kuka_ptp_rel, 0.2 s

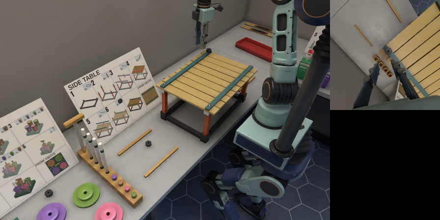R joints 48 21 46 88 -15 79 112, 492 -107 256, -1 0 -100, -92 39 1, 42. Torso joints 274. Base. Camera -172 908 880, 49 -55 -67, -75 -67 0

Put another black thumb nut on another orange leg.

PTP_REL {A1 -1.95, A2 4.12, A3 2.78, A4 -2.72, A5 -4.00, A6 0.91, A7 -11.75}
SET_torso({t1 1.8})
